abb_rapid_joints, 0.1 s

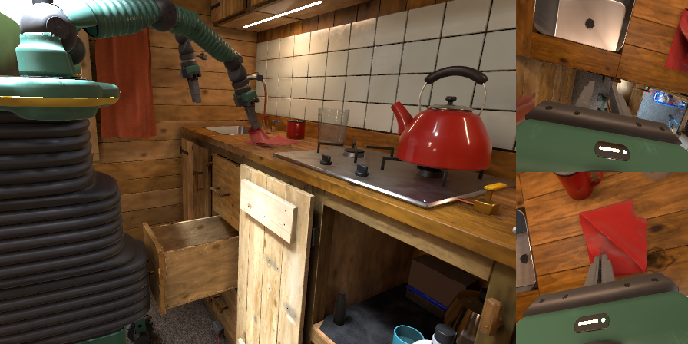R joints -26 66 -3 49 -7 42 24, 708 56 984, 40 4 -92, 9 -100 0, 3. L joints 9 25 -4 105 3 38 -9, 531 299 1075, 21 4 -98, 9 -100 -2, 34. Torso joints 736. Base. Camera 164 -1095 1117, 43 87 -25, 90 -43 4
T_ROB_R: MoveAbsJ [-25.5,66.4,-3.4,49.4,-6.8,42.1,23.8], vmax, fine, tool0;
T_ROB_R: g_MoveTo 3.3;
T_ROB_L: MoveAbsJ [9.2,24.9,-3.6,105.0,2.6,37.7,-9.2], vmax, fine, tool0;
T_ROB_L: g_MoveTo 33.8;
Set_torso [736.4];
Set_base [0.0,0.0,0.0];

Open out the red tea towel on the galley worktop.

T_ROB_R: MoveAbsJ [-24.9,68.0,-6.2,49.8,-8.3,31.2,25.1], vmax, fine, tool0;
T_ROB_R: g_MoveTo 4.8;
T_ROB_L: MoveAbsJ [9.1,25.0,-3.6,104.9,2.6,37.8,-9.1], vmax, fine, tool0;
Set_base [-0.2,0.0,0.0];
